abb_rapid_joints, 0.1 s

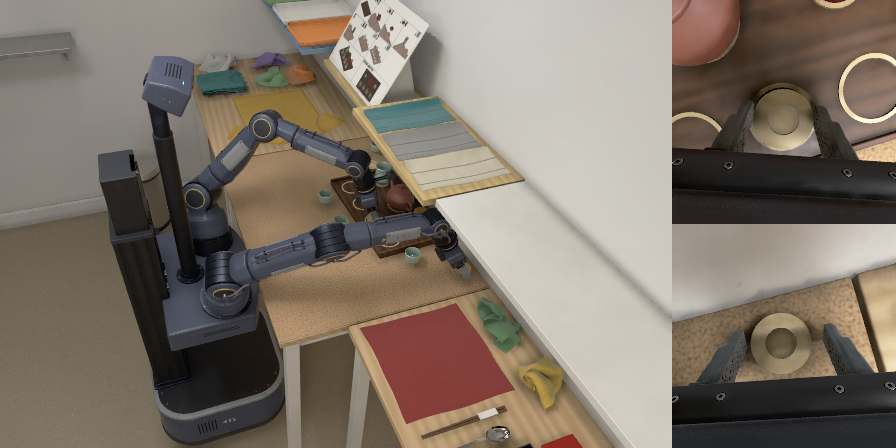R joints 12 56 18 37 -41 56 11, 765 -347 820, 52 -10 -85, -17 -98 0, 76. L joints -29 50 5 64 -28 59 22, 598 -62 836, 32 -12 -94, -34 -94 0, 59. Torso joints 314. Base. Camera -40 -1308 1993, 28 70 -65, 94 -34 3
T_ROB_R: MoveAbsJ [12.0,55.9,17.8,37.2,-41.0,56.2,11.2], vmax, fine, tool0;
T_ROB_R: g_MoveTo 76.3;
T_ROB_L: MoveAbsJ [-29.1,50.2,4.6,63.9,-28.4,59.1,21.9], vmax, fine, tool0;
T_ROB_L: g_MoveTo 58.7;
Set_torso [314.1];
Set_base [0.0,0.0,0.0];

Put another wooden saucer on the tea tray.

T_ROB_R: MoveAbsJ [11.8,56.1,17.8,36.9,-41.0,56.4,11.3], vmax, fine, tool0;
T_ROB_R: g_MoveTo 71.3;
T_ROB_L: MoveAbsJ [-29.0,50.4,4.6,64.0,-28.4,58.8,21.9], vmax, fine, tool0;
T_ROB_L: g_MoveTo 53.8;
